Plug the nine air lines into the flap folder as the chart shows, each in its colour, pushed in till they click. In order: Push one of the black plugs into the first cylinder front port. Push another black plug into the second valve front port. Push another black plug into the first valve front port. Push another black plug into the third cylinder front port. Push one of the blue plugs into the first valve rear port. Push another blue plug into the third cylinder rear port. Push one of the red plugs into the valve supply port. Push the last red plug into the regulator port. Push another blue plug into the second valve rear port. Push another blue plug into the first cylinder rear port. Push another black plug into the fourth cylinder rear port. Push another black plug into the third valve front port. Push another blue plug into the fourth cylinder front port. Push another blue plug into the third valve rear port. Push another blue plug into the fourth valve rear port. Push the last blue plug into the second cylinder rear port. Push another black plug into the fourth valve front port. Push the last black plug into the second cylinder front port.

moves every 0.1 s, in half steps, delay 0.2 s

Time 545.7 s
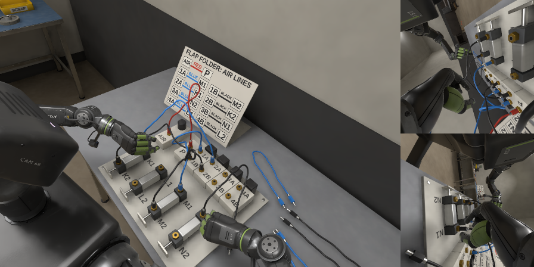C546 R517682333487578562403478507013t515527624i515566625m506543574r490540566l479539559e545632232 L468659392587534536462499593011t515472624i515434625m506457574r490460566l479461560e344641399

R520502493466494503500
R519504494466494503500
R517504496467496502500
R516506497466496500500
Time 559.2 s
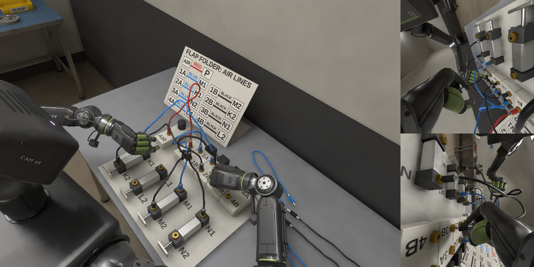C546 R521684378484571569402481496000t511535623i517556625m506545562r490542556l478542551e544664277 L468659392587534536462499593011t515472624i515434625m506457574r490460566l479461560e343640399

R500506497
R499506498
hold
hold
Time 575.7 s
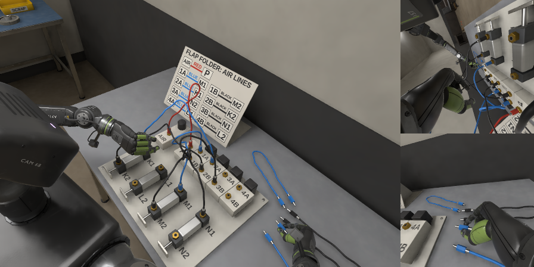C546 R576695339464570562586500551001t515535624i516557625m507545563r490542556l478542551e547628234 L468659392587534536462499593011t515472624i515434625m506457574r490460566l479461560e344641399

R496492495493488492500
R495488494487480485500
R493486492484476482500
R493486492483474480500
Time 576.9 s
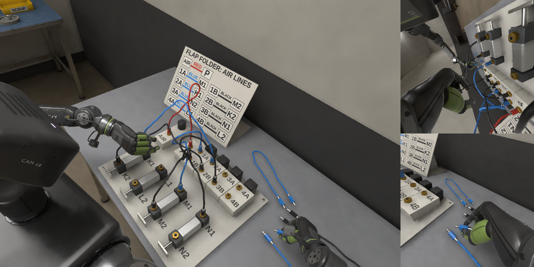C546 R574691333468592525553495585001t515535624i516557625m507545563r490542556l478542551e547626234 L468659392587534536462499593011t515472624i515434625m506457574r490460566l479461560e344641399

R492490491491468487500
R492490491494468487500
R489490491494468487500
R489492491495468488500
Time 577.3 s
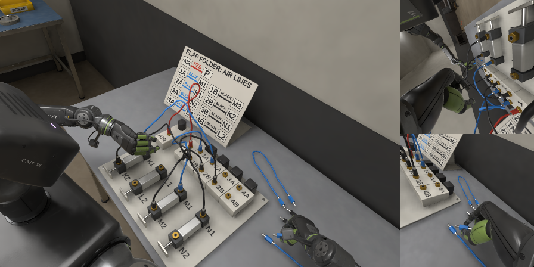C546 R572689331474596511530497595001t515535624i516557625m507545563r490542556l478542551e548627235 L468659392587534536462499593011t515472624i515434625m506457574r490460566l479461560e344641399

R489492491495468488500
R489492491495468488500
R489492491498466489500
R489494491499466490500
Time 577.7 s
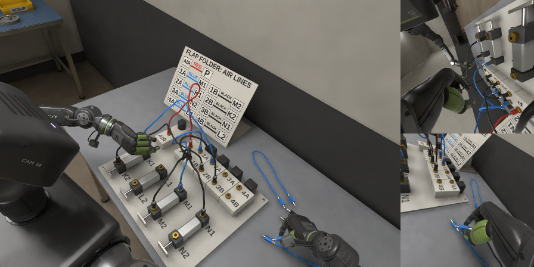C546 R571688328482598502506499600001t515535624i516557625m507545563r490542556l478542551e548627236 L468659392587534536462499593011t515472624i515434625m506457574r490460566l479461560e344641399

R489496491499466490500
R488494489501466492500
R488494489502466490500
R489496491502466490500
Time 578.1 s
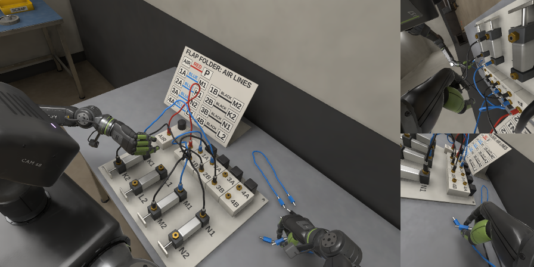C546 R569687326490599498480500598001t515535624i516557625m507545563r490542556l478542551e549628238 L468659392587534536462499593011t515472624i515434625m506457574r490460566l479461560e344641399

R487496490503466492500
R488496489505466493500
R488496489505466493500
R488496489505468493500
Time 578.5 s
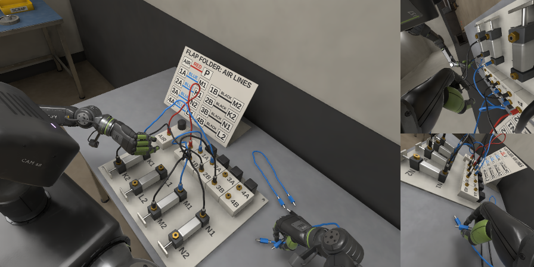C546 R567687324497600499455499589001t515535624i516557625m507545563r490542556l478542551e549628239 L468659392587534536462499593011t515472624i515434625m506457574r490460566l479461560e344641399

R487496488508466493500
R487496488509466495500t505530486i506471485r500501500
R488496489509466495500
R487498490509466495500
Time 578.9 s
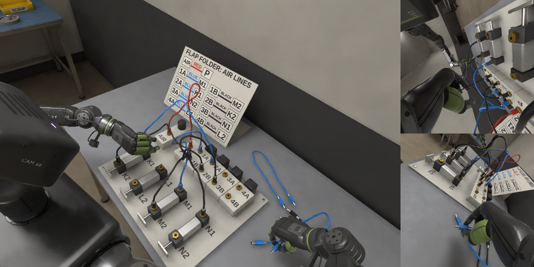C546 R565686322501600504434498575001t515535624i516557625m507545563r490542556l478542551e549628239 L468659392587534536462499593011t515472624i515434625m506457574r490460566l479461560e344641399

R488498489512468495500
R488498489512468495500
R488498489512468495500
R488498489513468497500
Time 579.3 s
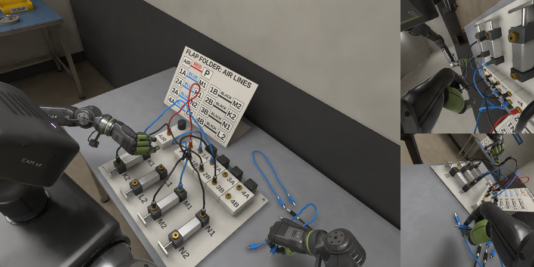C546 R563686320503599513417496556001t516535624i516557625m507545563r490543556l478542551e549629239 L468659392587534536462499593011t515472624i515434625m506457574r490460566l479461560e344641399

R490498488514468498500
R490498488514468498500
R488498489514468498500
R488500489516468497500
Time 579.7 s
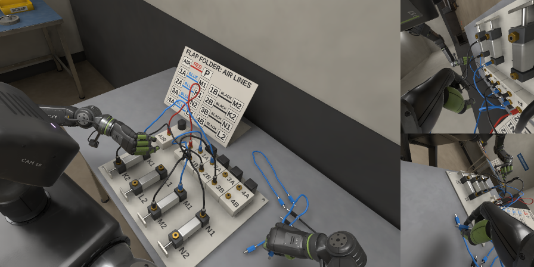C546 R561686318501597523406493533001t516535624i516557625m507545563r490543556l478542551e549629238 L468659392587534536462499593011t515472624i515434625m506457574r490460566l479461560e344641399

R488500489516470497500
R488500489517470498500
R489500491518470500500
R489500491518470500500
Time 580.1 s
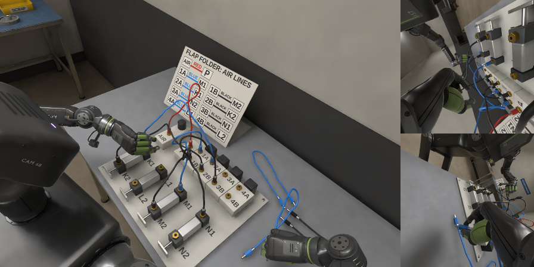C546 R558686316496594535401492509001t516535624i516557625m507545563r490543556l478542551e549630238 L468659392587534536462499593011t515472624i515434625m506457574r490460566l479461560e344641399

R489500491518470500500
R489500491518470500500
R489500491520470502500
R491500489520472502500
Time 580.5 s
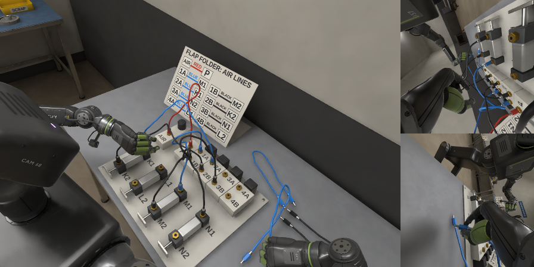C546 R556687315487588546401493485001t516535624i516557625m507545563r490543556l478542551e549630238 L468659392587534536462499593011t515472624i515434625m506457574r490460566l479461560e344641399

R491502489520472502500
R489502491523472502500e501498502
R489500491523474502500
R487498490520476502500
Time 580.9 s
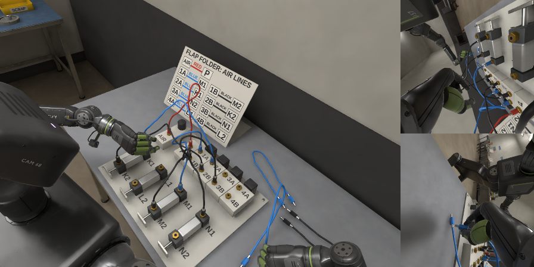C546 R553687313474580555407495463001t516535624i516557625m507545563r490543556l478542551e549632239 L468659392587534536462499593011t515472624i515434625m506457574r490460566l479461560e344641399

R462496493510484499500
R438494495500496494500
R427492494496502493500
R425490496496504493500
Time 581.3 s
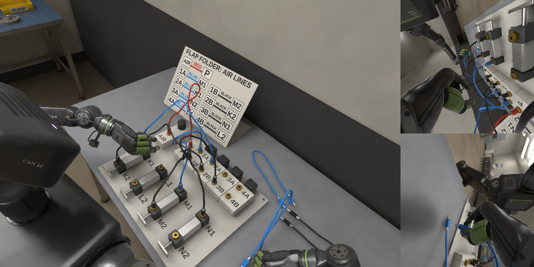C546 R547687311466573559413500450001t517535624i516557625m507545563r490543556l478542551e549631238 L468659392587535536462499593011t515472624i515434625m506457574r490460566l479461560e344641399

R425488499498504494500
R426488503499504496500
R427490510500504497500
R428488514502504499500
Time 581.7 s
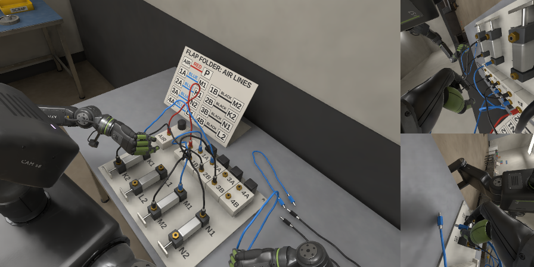C546 R532685311472576558412504452001t517535624i516557625m507545563r490543556l478542551e545625231 L468659392587534536462499593011t515472624i515434625m506457574r490460566l479461560e344641399

R432486519500504500500
R433486523501506502500
R434486528
R435486529503504503500
